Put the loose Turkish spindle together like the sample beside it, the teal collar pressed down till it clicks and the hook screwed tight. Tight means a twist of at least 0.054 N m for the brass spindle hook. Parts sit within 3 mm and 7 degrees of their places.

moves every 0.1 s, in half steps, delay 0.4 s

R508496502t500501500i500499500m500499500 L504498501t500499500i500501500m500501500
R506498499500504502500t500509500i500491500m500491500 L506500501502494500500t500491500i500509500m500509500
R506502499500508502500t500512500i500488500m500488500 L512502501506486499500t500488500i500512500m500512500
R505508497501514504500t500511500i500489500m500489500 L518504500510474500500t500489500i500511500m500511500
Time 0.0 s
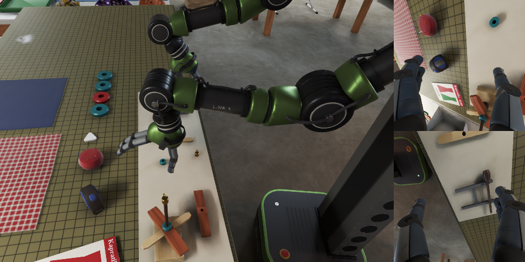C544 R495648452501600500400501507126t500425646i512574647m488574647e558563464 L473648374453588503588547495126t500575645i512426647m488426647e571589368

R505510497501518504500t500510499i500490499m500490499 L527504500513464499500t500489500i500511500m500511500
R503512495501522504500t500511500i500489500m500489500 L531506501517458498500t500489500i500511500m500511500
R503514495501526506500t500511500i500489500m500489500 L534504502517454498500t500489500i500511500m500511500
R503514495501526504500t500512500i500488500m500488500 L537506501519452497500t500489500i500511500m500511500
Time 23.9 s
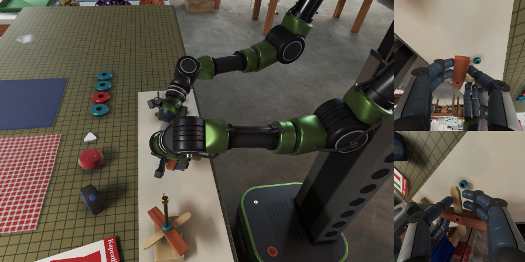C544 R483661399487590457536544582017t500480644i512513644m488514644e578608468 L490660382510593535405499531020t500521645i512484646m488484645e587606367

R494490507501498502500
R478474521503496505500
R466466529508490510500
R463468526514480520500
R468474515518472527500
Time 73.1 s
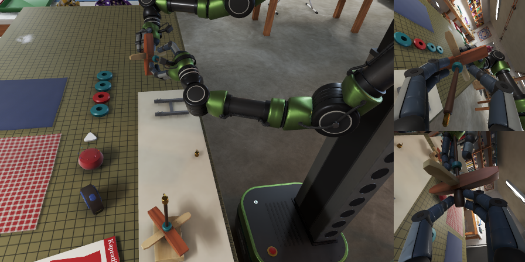C544 R460622471490510401470405493013t500484645i512515645m488514646e542584500 L474617454432519571533421552036t500527645i512474646m488474647e588606381

L514496487471524474500
L514496487475522477500
L511494490480516483500
L508496492484512488500
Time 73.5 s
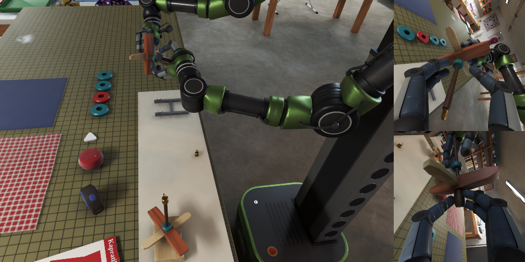C544 R460622471490510401470405493013t500484645i512515645m488514646e542584500 L475617453442533575531424557036t500527645i512474646m488474647e587605380

hold
hold
hold
hold
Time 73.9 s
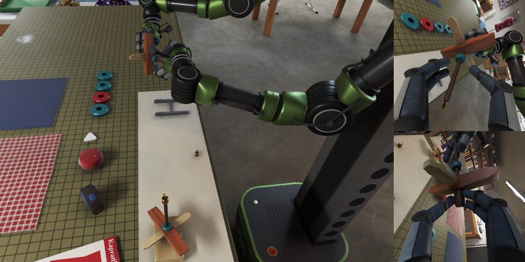C544 R460622471490510401470405493013t500484645i512515645m488514646e542584500 L477617451455549575529429564036t500527645i512474646m488474647e583603380

Lt500497500i500504500m500504500
Lt500489500i500512500m500512500
hold
Lt500498499i500502499m500502499
Lt500487495i500511496m500511496
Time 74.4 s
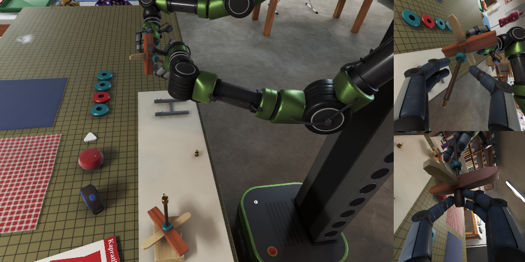C544 R460622471490510401470405493013t500484645i512515645m488514646e543584500 L477617451458552574529430565036t500527645i512474646m488474647e581603380

Lt500498500i500502500m500502500
Lt500486495i500512497m500512497
Lt500480490i500517493m500517493
Lt500501501i500500501m500500501
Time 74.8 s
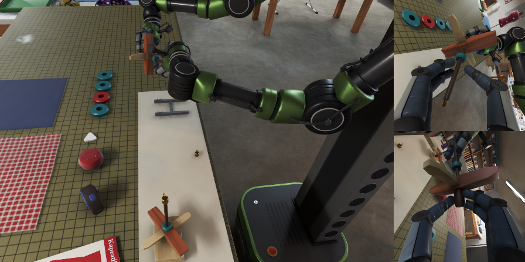C544 R460622471490510401470405493013t500484645i512515645m488514646e543584500 L477617451458552574529430565018t500519645i512483646m488483646e581603380

Rt500516493i500487494m500486495 Lt500501502i500501500m500500501
Rt500519492i500485493m500484494 Lt500504502i500500501m500495502
Rt500521490i500483492m500482492 L500500502502500499500t500500501m500500501
Rt500519492i500485493m500484493 L492502506t500502501i500498501m500498501
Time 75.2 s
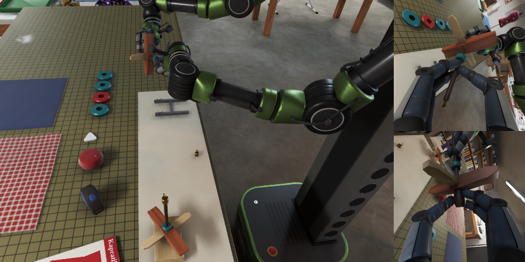C544 R460622471491510401470405493013t500484645i512515645m488514646e543584500 L477617451458552574529430565000t500505640i512492644m488495643e581603380

Rt500521490i500483492m500482492 L486504515t500502502
Rt500522490i500482492 L483504520i500499501
Rt500519491i500484493m500483493 L482504524i500498501m500498501
Rt500515494i500487495m500487495 L482504522t500501500
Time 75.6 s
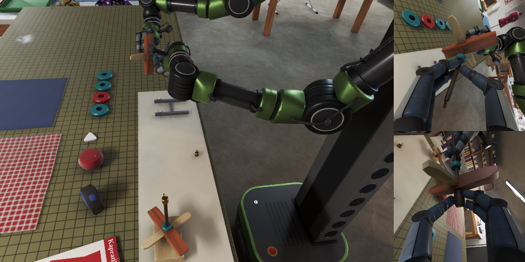C544 R460622471490510401470405493013t500484645i512515645m488514646e543584500 L477617451458552574529430565000t500509643i512492645m488491645e581603380

L485502519t500501500m500498500
L486500515t500503501i500497501m500497501
L489498512
L489498512
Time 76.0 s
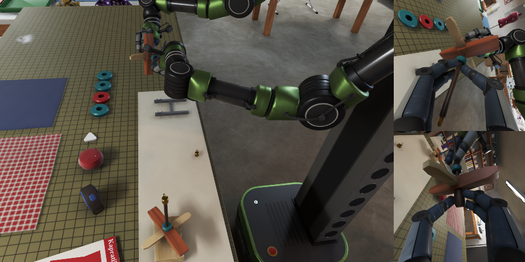C544 R460622471490510401470405493013t500484645i512515645m488514646e543584500 L474618454458551575529429565004t500511645i512490646m488490646e578601381

L494500509i500499500m500499500
Rt500516493i500486494 L496500509
Rt500519492i500485493m500484493 L496500507
Rt500521490i500483492m500482492 L496498507t500501500
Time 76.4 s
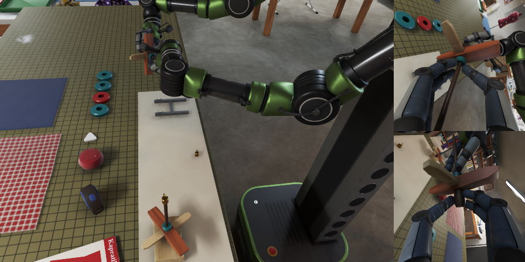C544 R460622471490510401470405493013t500484645i512515645m488514646e543584500 L471618457458551575529429565009t500514645i512487647m488487647e575598383

Rt500521490i500482492 L497498505
Rm500482492 Li500502500
L501498504
Li500503500
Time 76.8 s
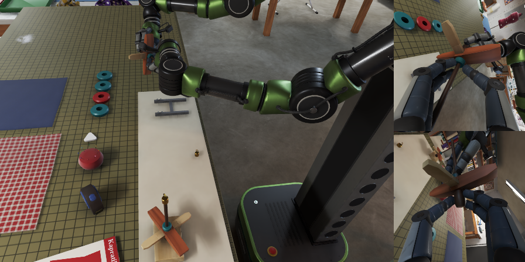C544 R460622472490510401470405493013t500484644i512515645m488514646e542584500 L470619458458552575529429565011t500514645i512485647m488487647e573597384

Li500504500
hold
L510496494t500510500i500495499m500491500
L523492481t500512500i500493499m500490500
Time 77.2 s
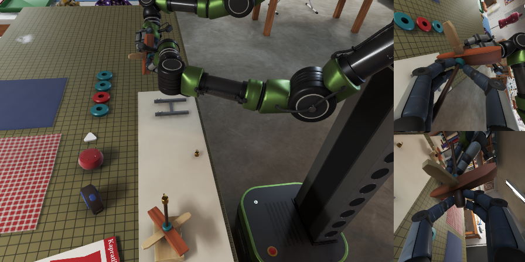C544 R460622472490510401470405493012t500485644i512515645m488514646e542584500 L469619458458552575528429565012t500515645i512484647m488487647e573597384

L537490468t500513500i500492499
Rt500515494i500485494m500486494 L545486458t500507500
Rt500514495i500487495m500487495 L543486459t500500501i500498500
L533488467t500497500
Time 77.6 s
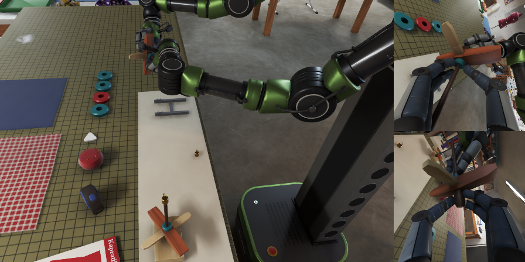C544 R460622472490510401470405493012t500485644i512515645m488514646e542584500 L470619459458552575529430565014t500516645i512484647m488486647e573597384

L521492481
hold
L505498495t500499500
L503498497
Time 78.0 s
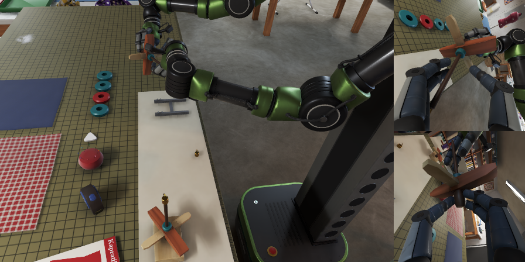C544 R460622471491510401470405493013t500484645i512515645m488514646e543584500 L476617452458551575529430565033t500527646i512476646m488477647e579601381

hold
hold
hold
L484496488
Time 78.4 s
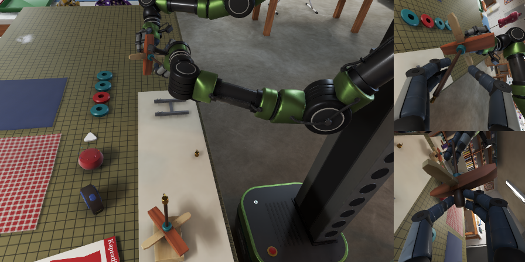C544 R460622471490510401470405493013t500484645i512515645m488514646e542584500 L477616451458551575529429565031t500525645i512476646m488477647e581603380

L476498482498500500500
L499522477497502497500
L544552480495504495500
L586576484495506495500
L610582488495506495500
L618582490495504495500
